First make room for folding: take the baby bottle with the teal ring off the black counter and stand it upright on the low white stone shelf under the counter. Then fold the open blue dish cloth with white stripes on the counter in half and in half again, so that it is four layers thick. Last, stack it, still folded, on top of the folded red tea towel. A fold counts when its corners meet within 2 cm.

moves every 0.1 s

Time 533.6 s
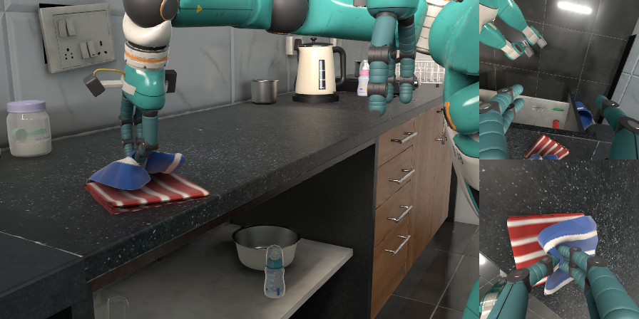C512 R463539444482593532453464581000t500493646i512506647m488504647e519485486 L544515401500600500458500409110t500564645i512437647m488438647e579462336

R510519482503500502500
R510517482503500502500
R509513483502500501500
R507509486
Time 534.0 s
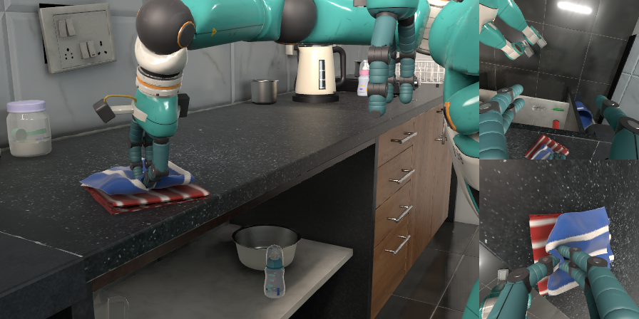C512 R467546437480591535454460579000t500493646i512506647m488504647e522489479 L544515401500600500458500409110t500564645i512437647m488438647e579462336

R504504493
hold
R500501500
R500501500
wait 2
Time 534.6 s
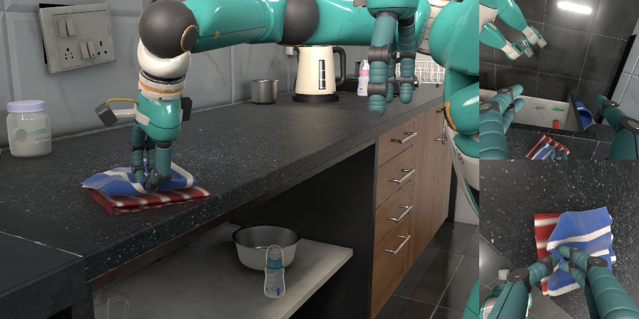C512 R468547436480591535454460579000t500493646i512506647m488504647e523489477 L544515401500600500458500409110t500564645i512437647m488438647e579462336

hold
R497488508499500499500
R494475516497500498500
R491467520496500498500
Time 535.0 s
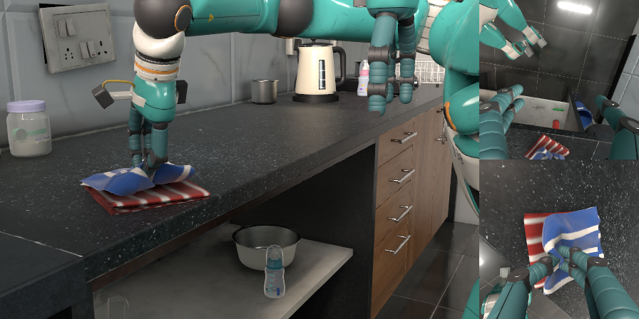C512 R466540440481593532453463580000t500493646i512506647m488504647e521486481 L544515401500600500458500409110t500564645i512437647m488438647e579462336

R491466521495500497500
R491466523495501497500
R490467525496501497500
R489468528496502497500
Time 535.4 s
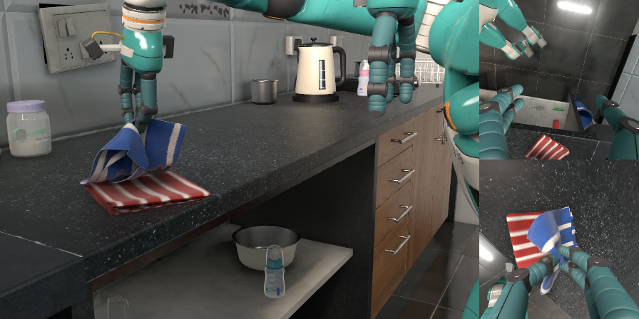C512 R462527449485595526453470583000t500493646i512506647m488504647e519478491 L544515401500600500458500409110t500564645i512437647m488438647e579462336

R487468531495503497500
R486470535495503498500
R486473537496504498500
R486479540497505498500
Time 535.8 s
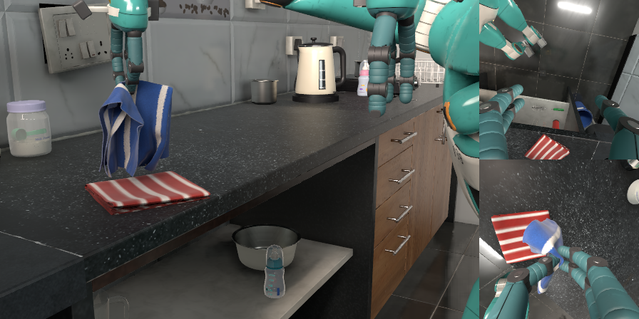C512 R456512466490598519457479588000t500493646i512506647m488504647e518472500 L544515401500600500458500409110t500564645i512437647m488438647e579462336

R487486543498506498500
R489494545499506499500
R490499546499506500500
R490503547500507500500
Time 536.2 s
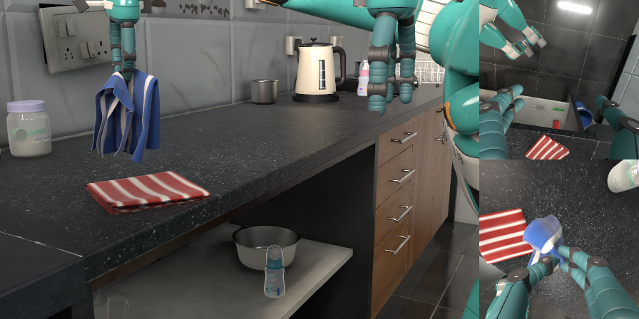C512 R451510483493598518464481591000t500493646i512506647m488504647e518471510 L544515401500600500458500409110t500564645i512437647m488438647e579462336

R490503547501507500500
R491503547501507501500
R491503547500507501500
R491503547500507500500
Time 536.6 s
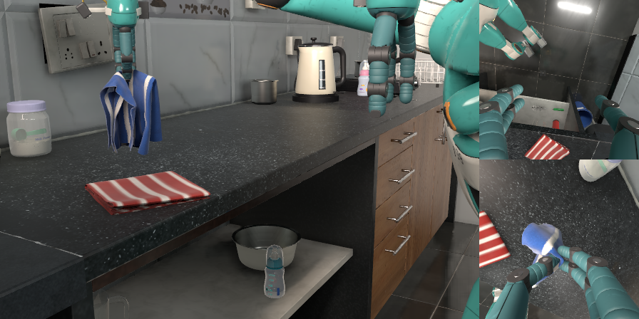C512 R446511507495598518475481595000t500493646i512506647m488504647e518472519 L544515401500600500458500409110t500564645i512437647m488438647e579462336

R491503544500506500500
R493502533501505500500
R496501522501504500500
R496501517
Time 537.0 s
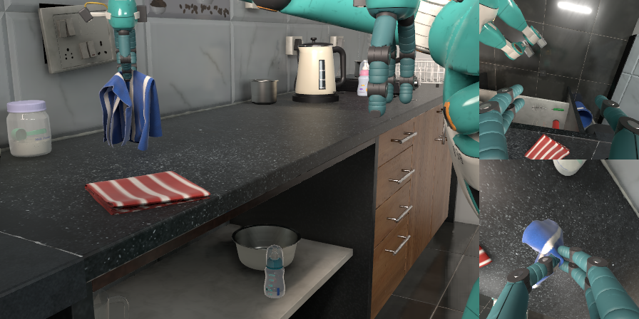C512 R443512519497598519482481596000t500493646i512506647m488504647e517473517 L544515401500600500458500409110t500564645i512437647m488438647e579462336

R498500514501502500500e497502475
R500500506e500502481
hold
hold
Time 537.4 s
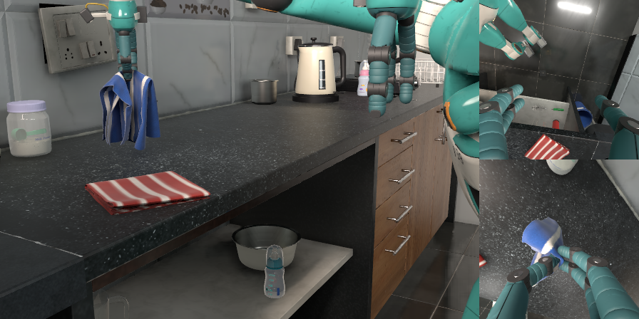C512 R443512523497598519483481597000t500493646i512506647m488504647e517474511 L544515401500600500458500409110t500564645i512437647m488438647e579462336

hold
hold
hold
hold
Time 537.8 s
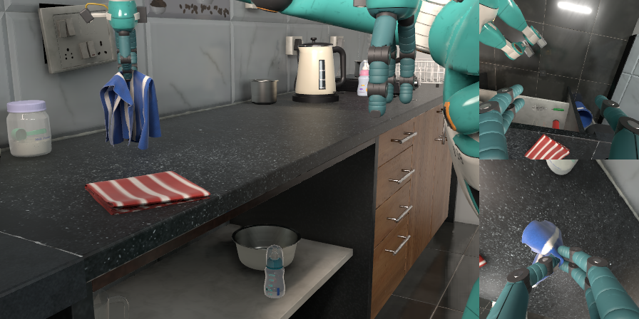C512 R443513523497598519483480597000t500493646i512506647m488504647e517474511 L544515401500600500458500409110t500564645i512437647m488438647e579462336

hold
hold
hold
hold
